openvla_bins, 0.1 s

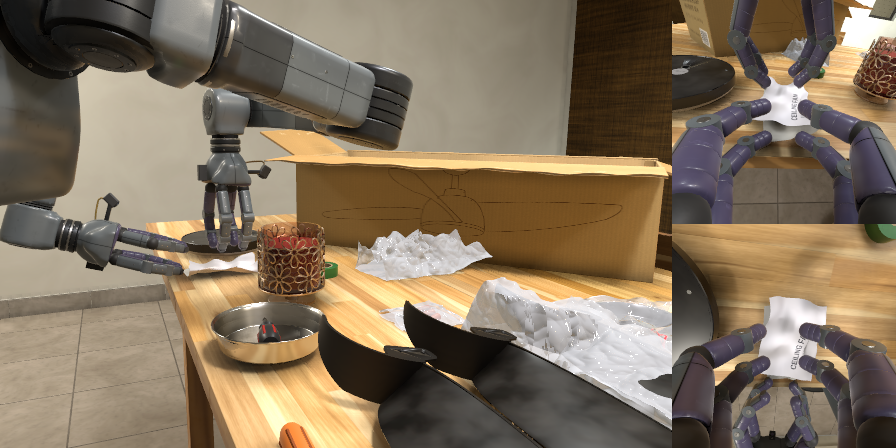R -219 35 1123, 1 99 11, 48 9 -87, 37, tips 22 -29 175, 22 27 175, -22 28 175, -22 -27 175. L -314 65 1085, 92 23 33, 33 7 -94, 30, tips 22 25 176, 22 -24 176, -22 -24 176, -22 24 176. Camera 296, 0 -98 -18

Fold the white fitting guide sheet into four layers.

131 126 130 128 129 125 35 128 134 126 128 121 125 128 121 125 128 136 125 128 128 128 128 128 128 50 128 128 128 128 128 128 128 128 128 128 128 128
